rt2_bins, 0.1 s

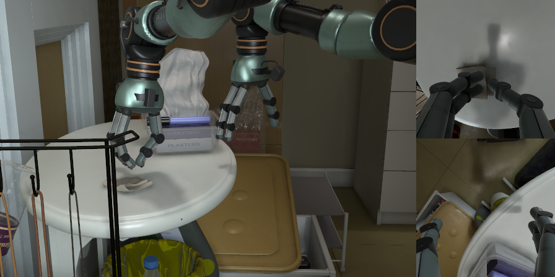R 559 -155 722, 0 0 -100, 0 100 0, 126, tips 0 -75 146, 12 74 147, -12 74 147. L 617 89 693, 2 15 -99, -14 -98 -15, 6, tips 0 12 146, 12 -11 146, -12 -11 147. Camera -133 576 973, 72 -64 -27, -67 -75 0

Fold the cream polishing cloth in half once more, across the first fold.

0 128 128 128 128 128 128 0 128 128 128 128 128 128 128 128 128 128 128 126 128 127 128 245 128 128 128 128 128 128 128 128 128
